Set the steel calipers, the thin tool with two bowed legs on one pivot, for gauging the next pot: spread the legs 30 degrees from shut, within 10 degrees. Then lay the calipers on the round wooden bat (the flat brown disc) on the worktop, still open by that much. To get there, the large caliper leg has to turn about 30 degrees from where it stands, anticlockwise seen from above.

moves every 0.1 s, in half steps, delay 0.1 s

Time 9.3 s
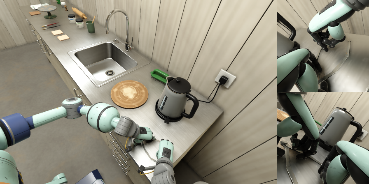C547 R537669319508593537532463587000t521544580i517547624m506544574r490540566e532625197 L516672327496600499405496469014t517473606i517433608m506456575r490460566e423645356

Ri499505501 Lt500498500i500505500
Li501505500
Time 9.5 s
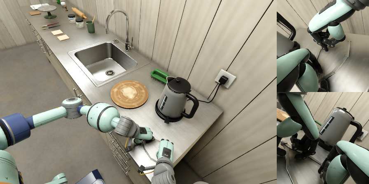C547 R537670319508593537532463587000t521544580i517547624m506544574r490540566e532625197 L516672327496600499405496469010t518471606i518436608m506456575r490460566e423645356

Lt500498500
Ri499506502 Lt500497500i501505500
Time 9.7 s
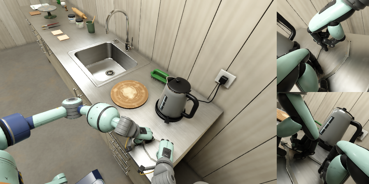C547 R537670319508593537532463587000t521544580i517547624m506544574r490540566e532625197 L516672327496600499405496469008t518470606i518439607m506456575r490460566e423645356

Lt500496500i500504501
Lt500496500i500504501
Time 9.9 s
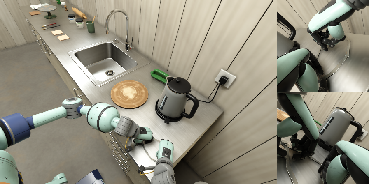C547 R537670319508593537532463587000t521544581i517549625m506544574r490540566e532625197 L516672327496600499405496469005t518469606i519441607m506456575r490460566e423645356

Ri499502500 Lt500496500i500504501
Lt500497500i500505500
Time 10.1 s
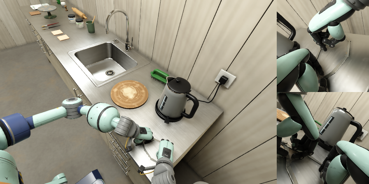C547 R537670319508593537532463587000t521544581i517552626m506544574r490540566e532625197 L516672327496600499405496469001t518466607i519444608m506456575r490460566e423645356

Ri499502500 Lt500497500i500505500
Ri500499500 Lt500499500i500501500
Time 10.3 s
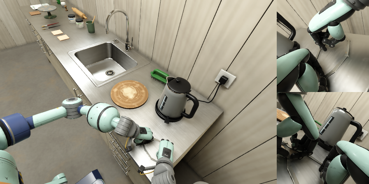C547 R538670319508593537532463587000t521544581i517552625m506544574r490540566e532625197 L516672327496600499405496469000t518465607i519446608m506456575r490460566e423645356

Ri500498500 Lt500494496i501506496m500500498r500500498
Ri500497499 Lt502487491i503512491m500500497r500500497
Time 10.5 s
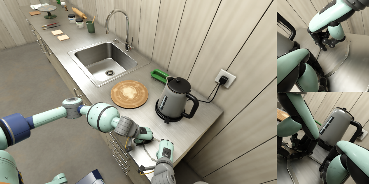C547 R538670319508593537532463587000t521544581i516552626m506544574r490540566e532625197 L516672327496600499405496469000t518465607i519446608m506456575r490460566e423645356

R497500501i500496499 Lt502482487i504517487m500500497
R501502507i500499500 Lt502482488i504517488m500500497r500500497
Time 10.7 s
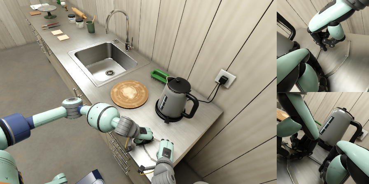C547 R538670319508593537532463587000t521544581i517551625m506544574r490540566e532625197 L516672327496600499405496469000t518465606i519446608m506456572r490460564e423645356

R504502515i501495498 Lt502481488i504518488m500500497r500500497
R506502522i500499500 L495500496500506500500m500500497
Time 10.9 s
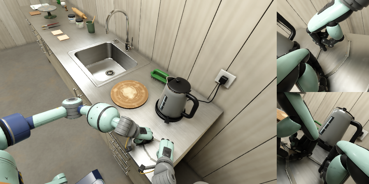C547 R538670320508593537532463587000t521544581i517549625m506544574r490540566e532625197 L516672327496600499405496469000t518464607i519446608m506456571r490460563e423645356

R506502522 L493502495500512500500m500500497r500500497
R504502521i500502501 L492502494500514500500
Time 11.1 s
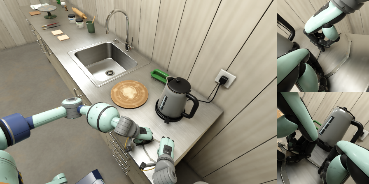C547 R539669323507593537532463587000t521544580i518545623m506544574r490540566e533625200 L516672327496600499404496471000t518465607i519446608m506456569r490460561e423645356

R505502519i499502501e501496538 L489502495500516500500m500500497r500499497
R503502519i499503501e500498539 L489502495499518502500
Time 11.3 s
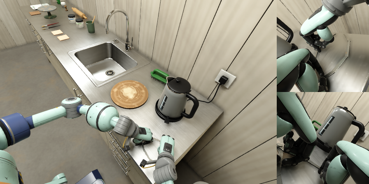C547 R540669325508593537532463587000t521544580i518545624m506544574r490540566e533625202 L515672326496600499403496476000t518465607i519446608m506456567r490460559e422645356

R503502519e500496535 L489502495499518502500i504518487m500500497r500499498
R503502519i499504501e499500537 L489502495500518500500
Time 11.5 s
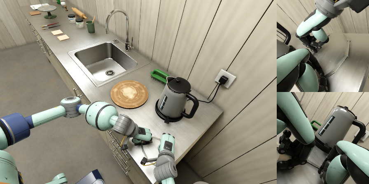C547 R540669327508593537532463587000t521544580i518546624m506544574r490540566e533624204 L514672326496600499402496482000t518465607i519446608m506456566r490459558e421645357

R501502518i499504501 L489502495500518500500m500499498r500499498
R500502515 L491502496499516502500
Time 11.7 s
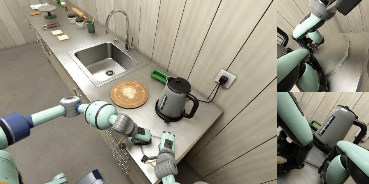C547 R541670329508593537532463587000t521544580i518546624m506544574r490540566e533624206 L514672326496600500401496488000t518465607i519446608m506456564r490459557e420645358

R498500510 L493502497499512502500
R497490501
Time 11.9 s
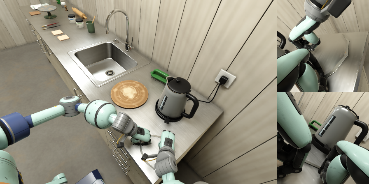C547 R541670330508593537532463587000t521544580i518546624m506544574r490540566e533624208 L513672326496600500400496494000t518465607i519446608m506455564r490458556e419645359

R498476495i499505502
R497454497
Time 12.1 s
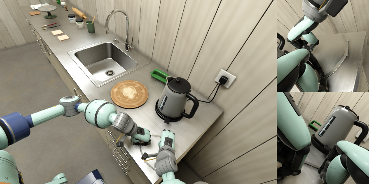C547 R541669330508593537532463587000t521544580i517547624m506544574r490540566e533624208 L513672326496600499400496495000t518465607i519446608m506455563r490458556e419645359

R497444503i500501500
R497458503
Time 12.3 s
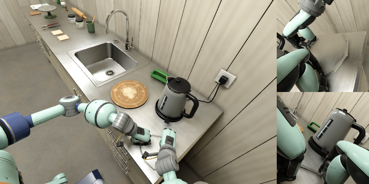C547 R541663330508593537532463587000t521544581i517550625m506544574r490540566e533621208 L513672326496600500400496495000t518465607i519446608m506455563r490458556e419645359

hold
R496498498i500498500
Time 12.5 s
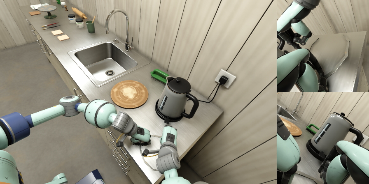C547 R541660331508593537532463587000t521544581i517548624m506544574r490540566e533618208 L513672326496600499400496495000t518465607i519446608m506455563r490458556e419645359

Ri500498499
R496498498i500498500
R496488494i500500501 L496498498
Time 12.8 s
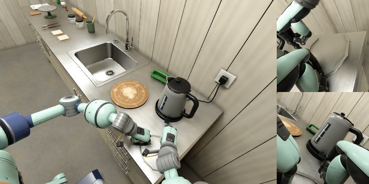C547 R541660331508593537532463587000t521544581i517548624m506544574r490540566e533618208 L513672326496600500400495495000t518465607i519446608m506455563r490458556e419645359

R497476488i500499500 L497494497
R497464472i500501500 L497490497
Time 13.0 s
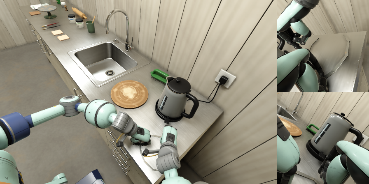C547 R541659331508593537532463587000t521544581i517547624m506544574r490540566e533618208 L513672326495600499400495495000t518465607i519446608m506455563r490458556e419645359

R499460458 L499484497
R496464448 L497478497
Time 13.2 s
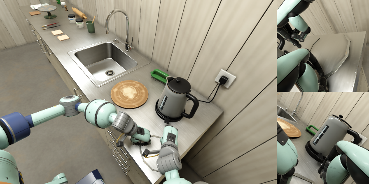C547 R541656329508593537532463587000t521544580i517546624m506544574r490540566e533616206 L513672326495600499400495495000t518465607i519447608m506455563r490458556e419645359

R496468444i500502501 L497476497
R497472442i500502501 L496474498
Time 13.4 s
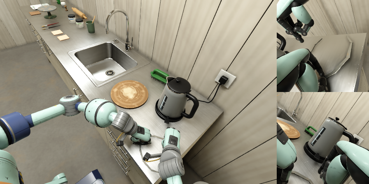C547 R541652323508593537532463587000t521544580i518546624m506544574r490540566e533614200 L513670326495600500400495495000t517464607i519446609m506455563r490458556e419644359

R499472443 L498474499
R497472442 L499472497e511480500
